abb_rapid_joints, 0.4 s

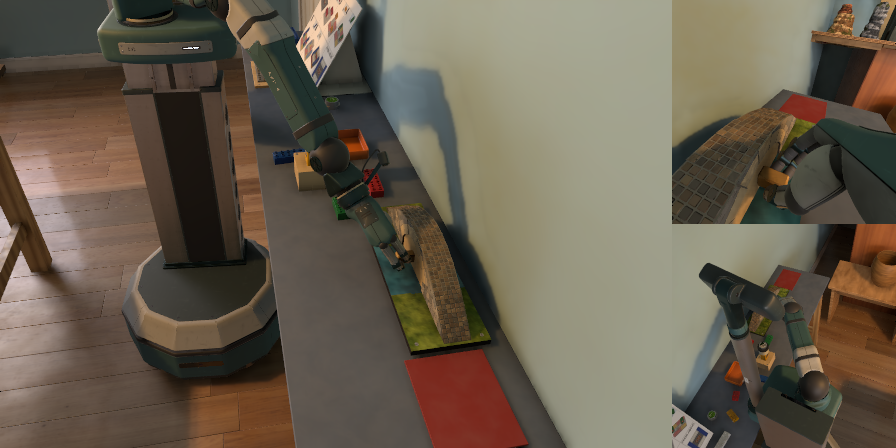R joints -41 81 58 -7 46, 619 525 848, -5 53 -85, 100 10 1, 17, tips 15 29 125, 22 61 126, 4 62 125. Torso joints 761. Base. Camera 1415 321 1565, -78 7 -62, 9 100 1
MoveAbsJ [-40.6,81.2,57.9,-6.8,45.9], vmax, fine, tool0;
g_MoveTo 16.9;
Set_thumb [15.2,29.3,124.6];
Set_index [21.7,60.5,125.8];
Set_middle [4.1,61.8,125.0];
Set_torso [761.1];
Set_base [0.0,0.0,0.0];

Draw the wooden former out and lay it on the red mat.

MoveAbsJ [-40.5,81.0,58.4,-7.1,45.9], vmax, fine, tool0;
g_MoveTo 0.0;
Set_thumb [16.3,47.6,119.4];
Set_index [20.5,49.3,121.6];
Set_middle [4.0,55.5,123.1];
Set_base [-0.2,0.0,0.0];
